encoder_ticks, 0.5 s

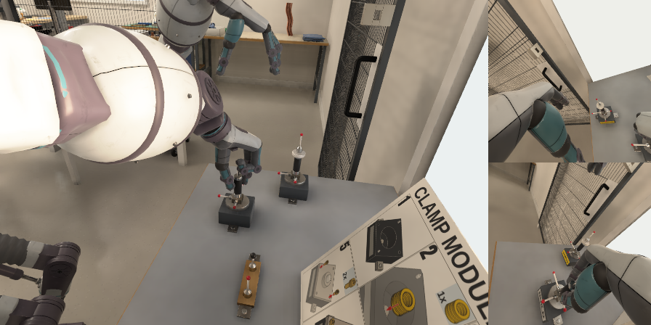R joints -18 129 51 121 74 -45 55, 713 -157 112, 0 0 -100, 93 38 0, 8, tips 23 38 153, 23 78 155, 9 56 88. L joints 120 21 -48 101 52 -115 56, 774 14 335, 0 0 -100, -100 0 0, 119, tips 21 14 152, 30 -130 154, 6 -130 154. Torso joints 287. Base. Camera 582 -694 496, 22 83 -52, 97 -24 3
1847,3517,2624,3422,2886,1537,2672,8,23,38,153,23,78,155,9,56,88,3415,2288,1498,3192,2634,743,2682,119,21,14,152,30,-130,154,6,-130,154,287,0,0,2048

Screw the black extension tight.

1847,3517,2624,3422,2886,1537,2672,0,6,46,153,40,69,155,9,56,88,3415,2288,1498,3191,2634,743,2682,119,21,14,152,30,-130,154,6,-130,154,287,0,0,2048
